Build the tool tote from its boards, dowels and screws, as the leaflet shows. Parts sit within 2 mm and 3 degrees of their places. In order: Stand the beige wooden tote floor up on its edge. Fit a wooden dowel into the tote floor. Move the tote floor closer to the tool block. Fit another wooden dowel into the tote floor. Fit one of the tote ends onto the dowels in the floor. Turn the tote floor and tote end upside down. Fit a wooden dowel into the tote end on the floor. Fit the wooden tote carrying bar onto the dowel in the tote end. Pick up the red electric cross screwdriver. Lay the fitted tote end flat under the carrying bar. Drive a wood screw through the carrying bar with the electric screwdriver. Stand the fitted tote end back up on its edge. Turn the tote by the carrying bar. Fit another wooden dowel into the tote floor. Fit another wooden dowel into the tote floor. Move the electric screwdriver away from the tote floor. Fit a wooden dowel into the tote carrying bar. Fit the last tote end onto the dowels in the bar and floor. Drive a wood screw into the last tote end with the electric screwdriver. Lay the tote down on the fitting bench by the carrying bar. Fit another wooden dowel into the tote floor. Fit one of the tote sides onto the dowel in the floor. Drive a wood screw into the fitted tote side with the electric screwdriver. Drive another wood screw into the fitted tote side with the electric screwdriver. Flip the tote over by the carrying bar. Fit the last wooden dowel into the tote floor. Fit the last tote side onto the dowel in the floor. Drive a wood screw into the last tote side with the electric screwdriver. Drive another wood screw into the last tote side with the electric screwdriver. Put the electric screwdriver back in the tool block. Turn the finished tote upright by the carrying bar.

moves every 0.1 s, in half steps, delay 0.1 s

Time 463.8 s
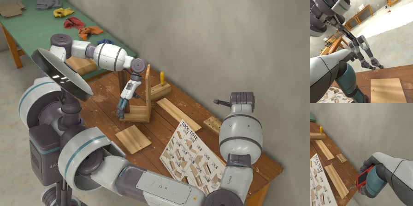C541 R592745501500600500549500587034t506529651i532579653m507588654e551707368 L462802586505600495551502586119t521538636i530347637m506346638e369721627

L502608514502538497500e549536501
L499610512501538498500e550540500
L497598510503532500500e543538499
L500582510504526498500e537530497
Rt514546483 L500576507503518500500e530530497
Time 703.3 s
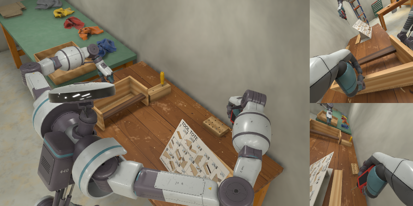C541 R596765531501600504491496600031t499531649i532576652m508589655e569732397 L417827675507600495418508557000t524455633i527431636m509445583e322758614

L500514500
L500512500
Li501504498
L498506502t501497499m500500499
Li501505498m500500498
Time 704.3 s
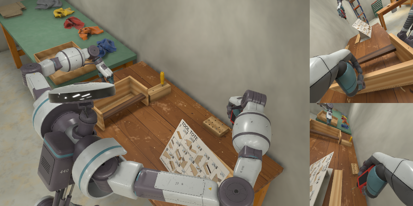C541 R596765531501600504491496599031t500531649i532576653m508589655e569732397 L417830675507600496418508557000t525454633i528431636m509445580e323760614

L498502502i500505498
Lt500499499i500502499
Lt500501500i501500500m500501501
Li500499500
Lt500501500i500499500
Lt500501500i500499500
Lt500503500i500498500
L500500500t500505500i499494499m500500503
Lt500503500i499494499m500501507
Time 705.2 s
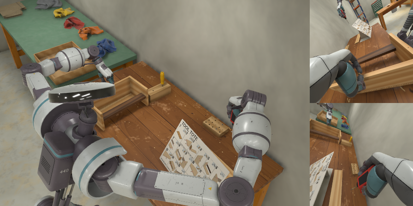C541 R596765531501600504491496600031t500531650i532576653m508589655e569732397 L417830676507600496418508557000t524457633i527428636m509445580e322760614

Li499496499m500500507
Li500499500m500500508
Li500501500m500500506
Lm500500505
hold
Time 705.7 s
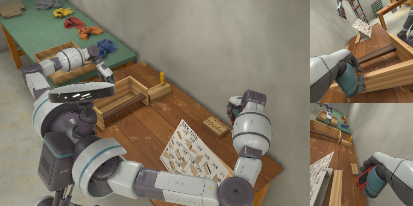C541 R596765531501600504491496600031t500531649i532576653m508589655e569732397 L417830676507600496418508557004t524459633i527424635m509446591e323760614

hold
L498488500m500500501
L498474500
L498464500
L500468498
L500478500
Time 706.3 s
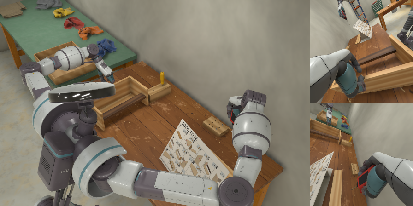C541 R596765531501600504491496600031t500531650i532576653m508589655e569732397 L417825675507600496418508557004t524459633i527424635m509446593e322757614

hold
hold
Rt519545485m499479492 Lt500499500i500502500
Lt500496500i501505500
hold
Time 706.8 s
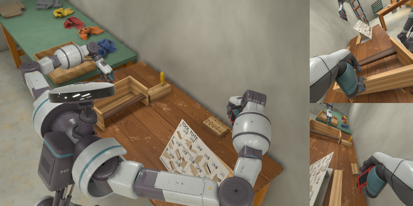C541 R596766531501600504491496600031t500531650i532576653m508589655e569732397 L417823676507600496418508557003t524459633i527424635m509446593e322757614

Lt500496500i501505500
Lt500497500i500505500
Li500505500
Lt500497500i500505500
Lt500497500
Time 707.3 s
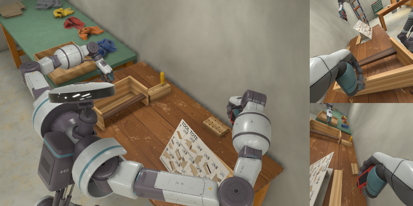C541 R596765531501600504491496600031t500531650i532576653m508589655e569732397 L417823676507600496418508557000t524454633i527432635m509446593e322757614

Lt500496500
Lt500496500i500501500
Lt500499499i500503498m500500498
Lt500499499m500500496
hold
L500500500502500502500m500500496
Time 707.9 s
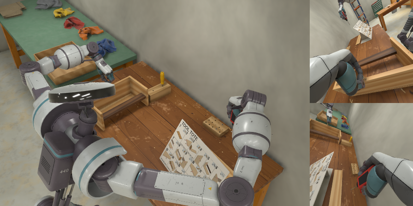C541 R596765531501600504491496600031t500531650i532576653m508589655e569732397 L417823676507600496418508557000t524452633i528435635m509445590e322757614

L503502496503500505500i500502499m500500496
L507502495503500505500
L509504493503500507500
L509504495505500507500
L509508495505500507500
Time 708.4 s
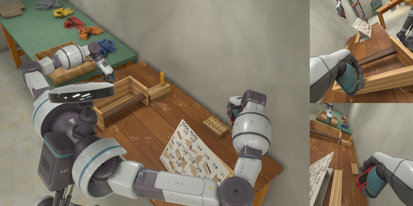C541 R596765531501600504491496600031t500531650i532576653m508589655e569732397 L418824675503600498418503557000t524452633i528435635m509445586e322758614

L507510497503500505500
L503516496
L500516498
L500518500
L500522500t502489494i502511493
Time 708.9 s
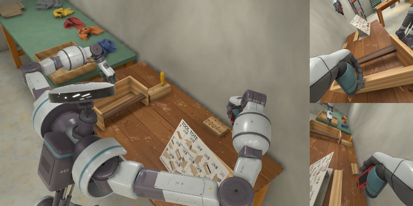C541 R596765531501600504491496599031t500531650i532576653m508589655e569732397 L419826674500600500418500557000t524451632i528435635m509445586e323759614

L500526500t504480488i505520486m500500499
L500528498500500502500t505474484i505524481m500500497
L502532498t505475485i503522483m500500496
L502534500t506476484i505521483m500500496
L504540501t505478486i505519485m500500496
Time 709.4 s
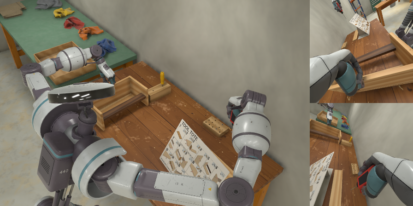C541 R595765530501600504491496599031t500531650i532576653m508589655e569732397 L419829674499600501418499557000t523450631i528437633m509445582e323760615

L504542501t506478485i506520484
L504546501t505481488i505516487m500500497
L502550500t505478486i506518485m500499497
L502552500t504481489i505514489m500499497
L502554500t503485492i504511492m500499497
